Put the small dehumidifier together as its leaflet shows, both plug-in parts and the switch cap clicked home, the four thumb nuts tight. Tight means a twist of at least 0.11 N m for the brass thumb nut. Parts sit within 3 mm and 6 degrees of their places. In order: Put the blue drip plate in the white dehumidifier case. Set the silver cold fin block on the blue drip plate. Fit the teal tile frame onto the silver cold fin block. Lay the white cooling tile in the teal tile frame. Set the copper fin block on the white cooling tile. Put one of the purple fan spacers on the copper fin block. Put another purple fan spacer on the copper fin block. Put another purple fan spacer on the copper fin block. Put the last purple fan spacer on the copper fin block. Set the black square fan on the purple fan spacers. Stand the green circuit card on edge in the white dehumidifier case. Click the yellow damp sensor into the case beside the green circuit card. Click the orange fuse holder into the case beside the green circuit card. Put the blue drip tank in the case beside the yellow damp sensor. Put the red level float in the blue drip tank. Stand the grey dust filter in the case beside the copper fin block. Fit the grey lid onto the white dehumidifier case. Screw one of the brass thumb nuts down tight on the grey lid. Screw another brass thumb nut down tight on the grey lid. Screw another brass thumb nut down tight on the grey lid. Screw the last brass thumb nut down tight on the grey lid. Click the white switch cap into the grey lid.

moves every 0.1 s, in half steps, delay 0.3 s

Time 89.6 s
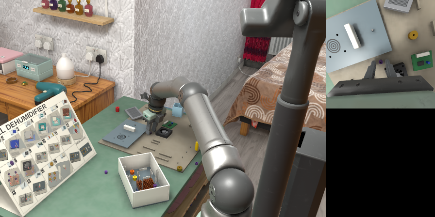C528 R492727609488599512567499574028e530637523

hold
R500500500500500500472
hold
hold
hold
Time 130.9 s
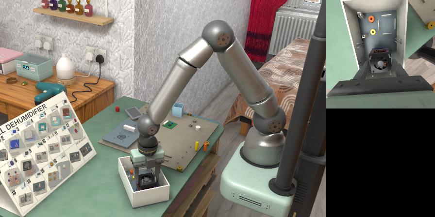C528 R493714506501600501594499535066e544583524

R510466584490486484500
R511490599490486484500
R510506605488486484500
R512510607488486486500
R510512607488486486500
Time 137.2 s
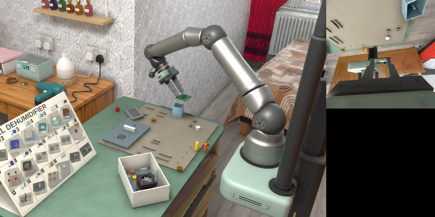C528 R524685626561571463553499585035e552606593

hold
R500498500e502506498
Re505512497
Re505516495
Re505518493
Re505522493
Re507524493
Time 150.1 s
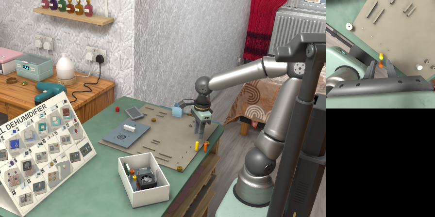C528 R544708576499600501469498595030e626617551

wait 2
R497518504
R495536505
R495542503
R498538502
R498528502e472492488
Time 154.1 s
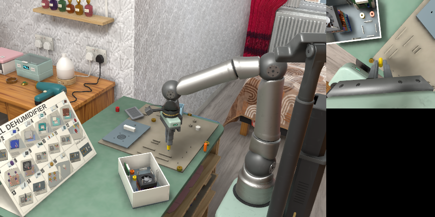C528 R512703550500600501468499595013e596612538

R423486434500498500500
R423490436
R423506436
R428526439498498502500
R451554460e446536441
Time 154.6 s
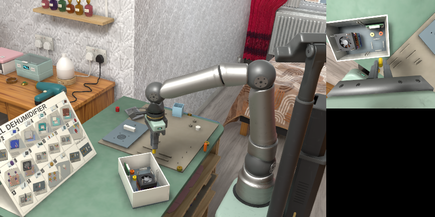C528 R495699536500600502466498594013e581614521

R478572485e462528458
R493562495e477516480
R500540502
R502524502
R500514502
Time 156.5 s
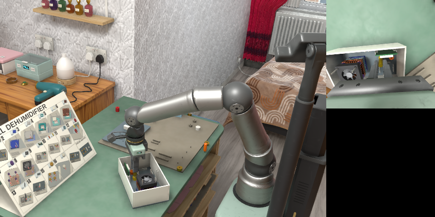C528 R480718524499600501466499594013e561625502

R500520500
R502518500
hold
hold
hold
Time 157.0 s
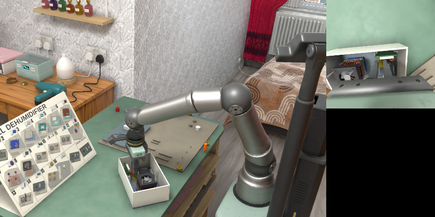C528 R480720524499600501466499594014e560626502

R502506498
R502500498
R502498498
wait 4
R502498500500500498515
R502498500500500498507
hold
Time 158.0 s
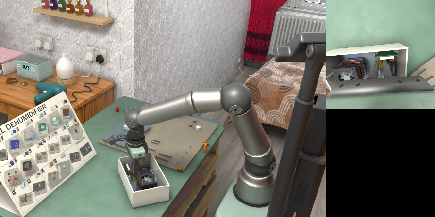C528 R480720524499600501466498594013e561626502

R500500500
hold
hold
R502480500
R506460503500502500500
R522452515500516500500
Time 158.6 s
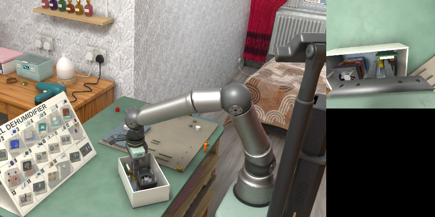C528 R480720524500600502466498594020e561626502

R542454533500530500510e548470531
R563466550500536500500
R576482560500540500500
R582490561500544500500
R584494561500542498500e575468580
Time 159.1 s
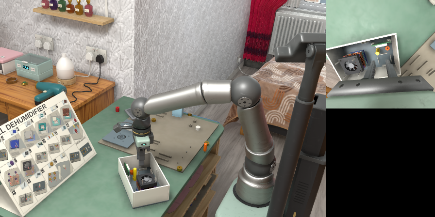C528 R487709529499600502480498598030e568621506

R571496551500534498500
R555498541500526498500
R548500533500524498500e557498644
R551500538500526500500e562510639
R565500550500534500500e575516608
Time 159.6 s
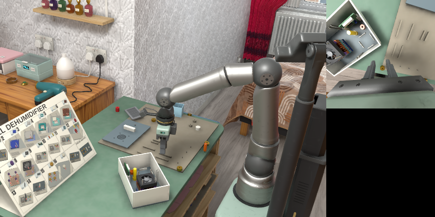C528 R508707545500600501517499599030e588613525

R578500558500540500500e585520578
R584500563500542500500e591522554
R582500563500542498500e590524534
R580500563500542498500e584524519
R578500560500542498500e580522506
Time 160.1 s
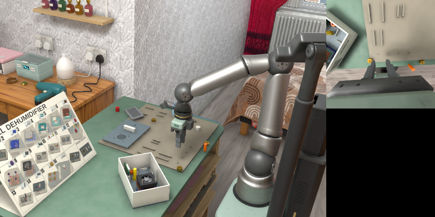C528 R526707558500600501547499588030e608615558

R576504558500540498500e574520495
R566508548500534498500
R546510533500526500500
R527512520500516500500
R515512510500508498500
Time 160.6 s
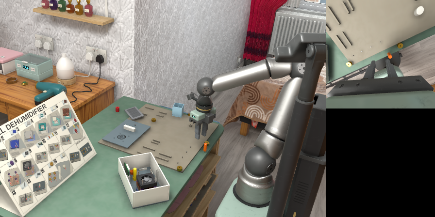C528 R548708575501600500577499564030e632622562

R506508503500504498500
R500504500
hold
hold
hold
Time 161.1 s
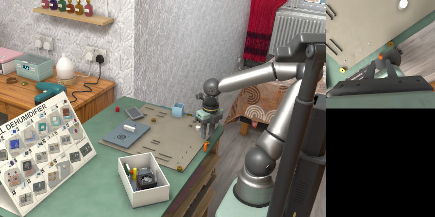C528 R554710579501600500584499554030e638624561

hold
R500518502
R502536502
R500542502
R498538500
R498528500502500500500
R500518500
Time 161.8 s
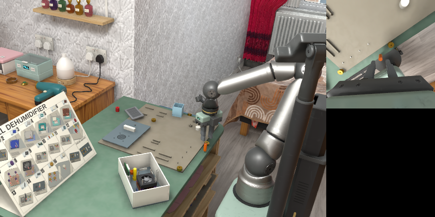C528 R554715579502600500584498555030e636623561

R502512500
R500508500
R500504500
hold
hold
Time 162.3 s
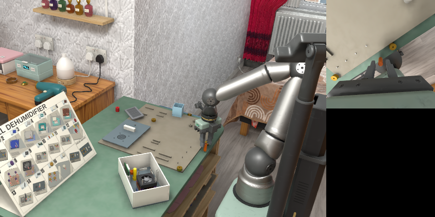C528 R554722579502600501584498554030e632621561

R498500500500500500477
hold
hold
hold
hold
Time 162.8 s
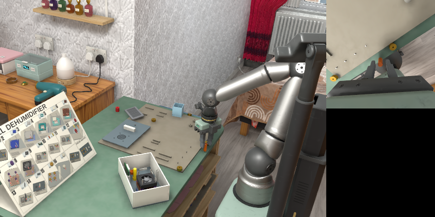C528 R554722579502600501584498554026e631621561

hold
R500482500e511500496
R494464497500502500500e517502494
R476454486500504500500e499498494
R456452473500504500500e475488492
R437458460500506500500e449478486
R424468452498506500500e430474479
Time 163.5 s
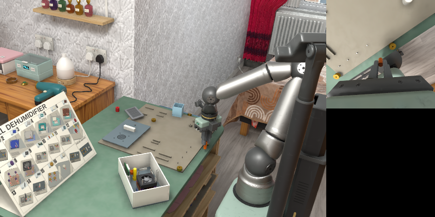C528 R553718579501600501584498554013e633622560

R421476450498506500500e424476470
R422480452500506502500e425478462
R428482457500506502500
R437484462500504500500
R456490473
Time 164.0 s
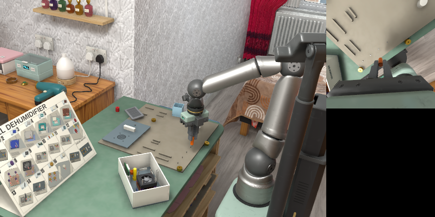C528 R535708568502600501587498549013e618616555

R472496484500502502500
R487498492
hold
hold
R500500502
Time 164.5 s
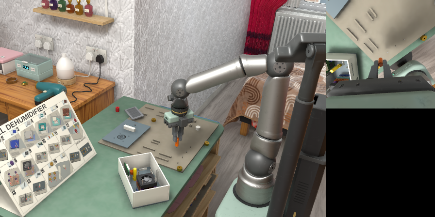C528 R520704560502600501589498546013e604613546

R496500499
R479496489500502500500
R461492476500504500500
R439488462500504498500
R422484456500506500500
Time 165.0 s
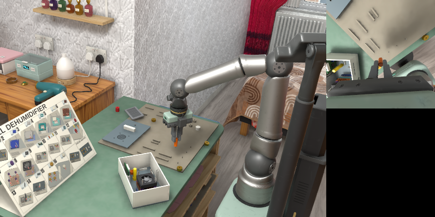C528 R520704559501600501589499546013e603612545

R414484451500506500500e418512413
R416482451500506502500
R416482451500506502500
R419486449500506500500
R421510450500506500500e425534446
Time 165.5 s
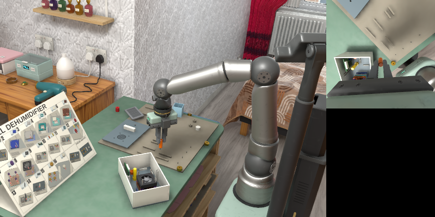C528 R502700549502600501591498542013e585613527

R428534455500506500500e429538449
R456558471500506502500e447536451
R486572486
R500560498
R500542502
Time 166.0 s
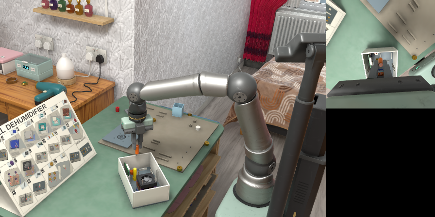C528 R480701536502600501593497536013e564622510

R500524500
R500512500
R502506500
hold
hold
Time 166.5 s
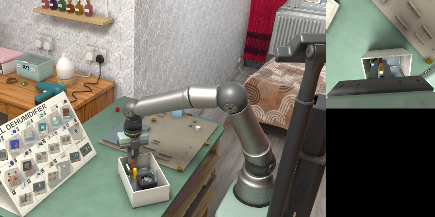C528 R477715534501600501594499535013e558626505

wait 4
R498504500
R496508501
R498508502
R500508500498500500500
R500510500
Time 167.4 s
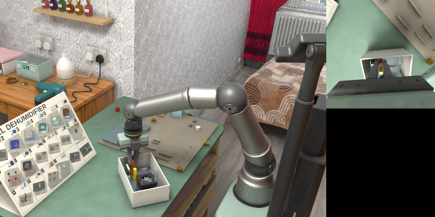C528 R478716534501600501594499535013e558627504

R500512500
R500516500
R500518500
R500520500
R500520500
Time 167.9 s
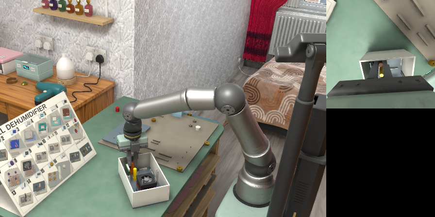C528 R477718535501600500594499535013e556627504

R500518500
hold
hold
R502506500
R502498500
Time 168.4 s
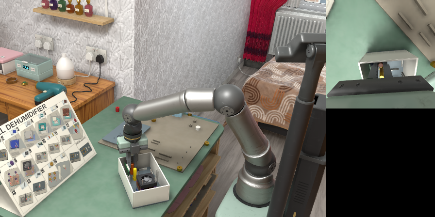C528 R477720535501600500594499535013e555628504

hold
hold
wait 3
R502496500500500498515
R502496500500500498504
hold
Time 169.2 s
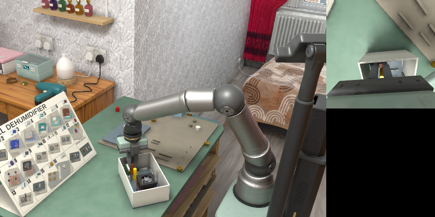C528 R477720535501600500594499535013e556628503

hold
hold
hold
R500480500e509490509
R503458507500498500500
R512444530500490500500
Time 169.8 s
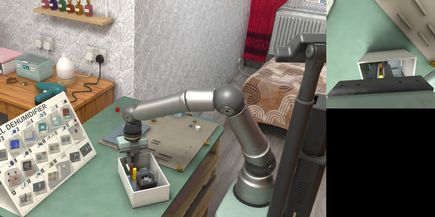C528 R477720535502600500594498535017e556628503

R520444556500484500540
R530458581500480500540
R536476596500478500540e519480549
R539488601500480500511e515484551
R539494601500480500500e508488544
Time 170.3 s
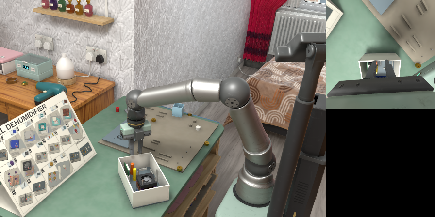C528 R481708543501600500590498543040e560624509

R535496600500478500500e498494538
R535496602500478500500e492498537
R535496600502480500500e491502535
R536496598502480500500e480506523
R537498601500478500500e476508525
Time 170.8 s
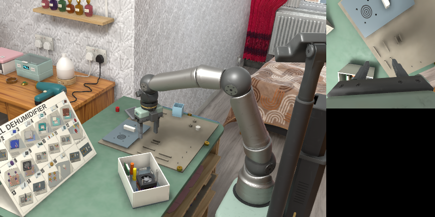C528 R491705571501600500579499561066e563620521

R538498599500478500500e471512528
R539498601502480498500e467516531
R537500601502480498500e460522534
R537498603500478500500e458526540
R539496603500478500500e455530544
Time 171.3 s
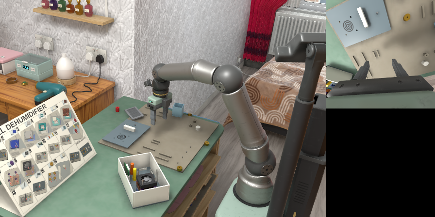C528 R502704599501600501565499576066e558622530

R541496603500480500500e454534550
R539498603502480500500e457538558
R536500594502480500500e463540559
R536500586500482500500e459546557
R531502574500486500500e431576544
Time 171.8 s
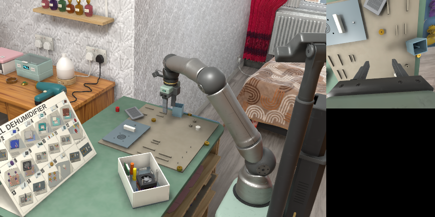C528 R513703627501600501549499587066e546629542

R522504554500488500500e402614530
R504500525502492500500e421600514
Re465546503
hold
hold
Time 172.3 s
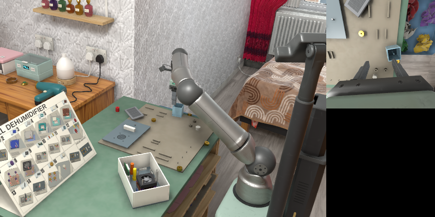C528 R522704647501600501536499593066e529649556

hold
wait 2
R498498500502498500500
R498494498
R497486493504500499500
R498480490506498499500
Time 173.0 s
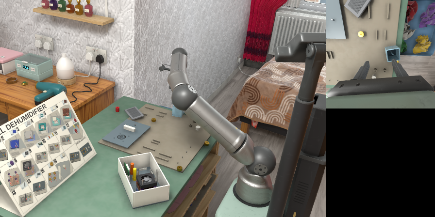C528 R521703647501600502535498594066e525654556

R496474485506498499500e508480473
R496468483509498497500e513474468
R495462481510496498500e514472462
R495458477512496498500e515470456
R497452477514496498500e519466452
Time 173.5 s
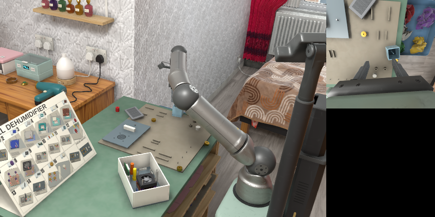C528 R520698644502600507534493594066e526652552

R500448474514496498500e526464449
R502446472514496498500e532460446
R504446472516494498500e539458445
R508446473516494498500e545458444
R510446473516492500500e552458447
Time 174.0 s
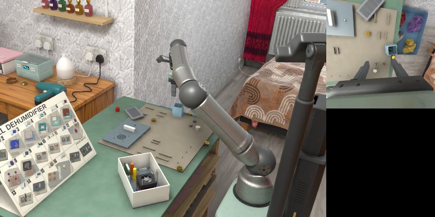C528 R520685637503598520529480593066e531643539

R514448474516492500500e560458450
R516452476516492502500e565458455
R517458482516492502500e570458462
R516464486514490502500e577458471
R516472490514488502500e580460482
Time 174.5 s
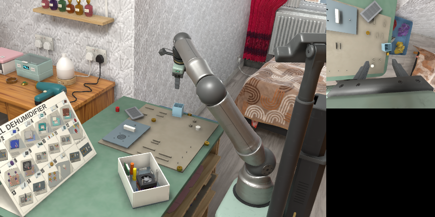C528 R522670629501593536523465591066e544631524

R515480496512488504500e582464492
R510486500509486505500e582468504
R507488505507486507500e581470514
R507488509505488509500e577474526
R506486515500492510500e573478537
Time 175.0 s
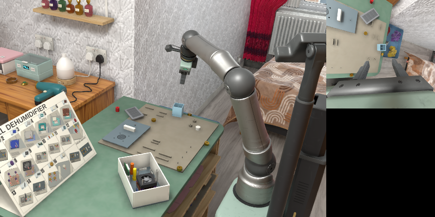C528 R527662627493588547515454588066e566619518

R507486519496494514500e567482549
R512486526490498515500e560488556
R517492533485502516500e551492564
R516500539484504514500e542498569
R516510543480504511500
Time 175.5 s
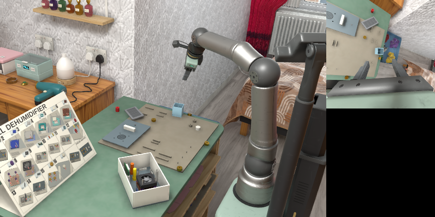C528 R529658630480586547512455589066e587613526

R512522544478506509500
R509534546479506505500e507510574
R504544543480506501500e495512572
R496552538480504497500e488516569
R499556536483506495500e480520566
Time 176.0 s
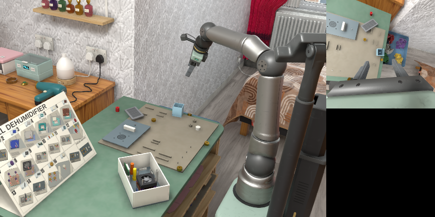C528 R533661642472591532520473594066e598613545

R491560531483506493500e473522559
R490560527483504491500e467522556
R488558525485504490500e464524549
R487558518490504488500e461524541
R486556514490502486500e460524534
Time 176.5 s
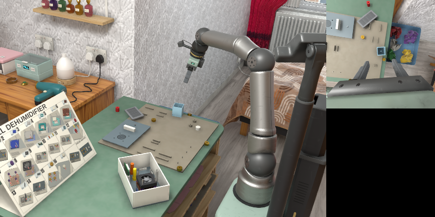C528 R532676652477596516524490596066e593617564

R486550512492502487500e459524530
R488546510494502487500e462522525
R489540504494502489500e465520519
R489534504496502489500e467518515
R490528502498500490500e470516512
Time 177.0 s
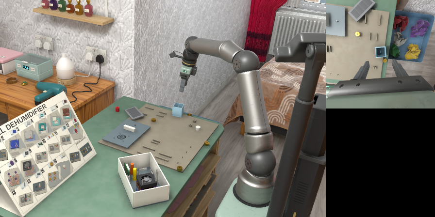C528 R529692657489599506526497596066e583624576

R491524503497500491500e474514508
R494520501499500494500e479510507
R496514499499500496500e485508504
R498508500
R498504502500500498500
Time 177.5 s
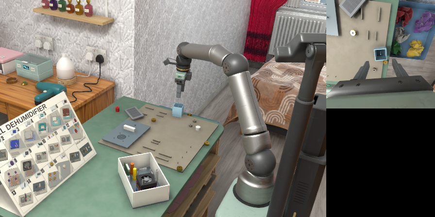C528 R526700658498600502527499596066e574629580

hold
hold
hold
R500522500
R502546500
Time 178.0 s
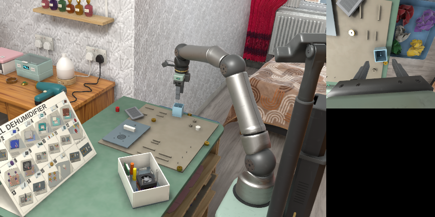C528 R525702658501600502527498596066e572631581

R500558500
R500556500
R500546500
R500532500
R500520500
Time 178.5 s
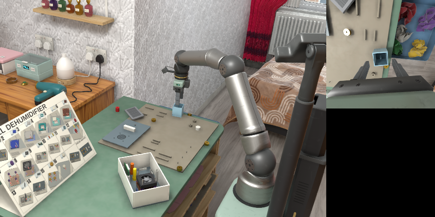C528 R525712658501600501527498596066e571632582

R498514502
hold
R500502500
R500500500500500500474
R500500500
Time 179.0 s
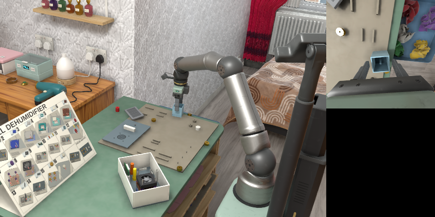C528 R525719658500600502527498596066e570633584

hold
hold
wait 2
R500482500
R498460498
R496442485500496500500
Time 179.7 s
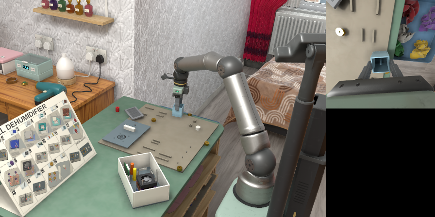C528 R525719658501600502527498596049e570633584

R492436471500492500500
R486444445500490500500
R479462424500488500500
R477478410500486500500
R478488408498488500500
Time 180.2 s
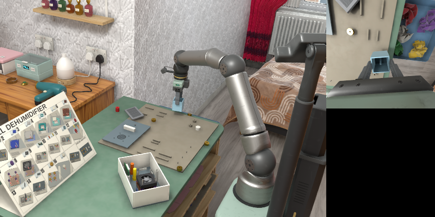C528 R524707655500600502524498597049e572630580

R478494416498488500500
R482496429500490498500
R487496450500494500500
R489498466498496500500
hold
